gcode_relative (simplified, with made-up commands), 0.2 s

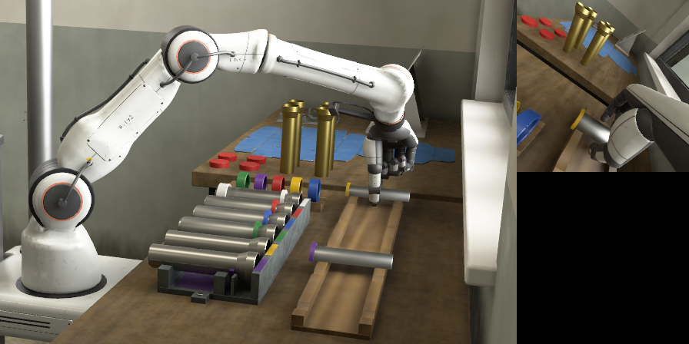R 616 431 25, 0 4 -100, 1 100 4, 34, tips 21 28 177, 21 105 178, 9 62 105, -14 57 94, -30 55 84. Camera 750 -1450 495, -20 95 -23, 97 22 5

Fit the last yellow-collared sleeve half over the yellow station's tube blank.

G91 G1 X-0.2 Y-0.6 Z-1.7
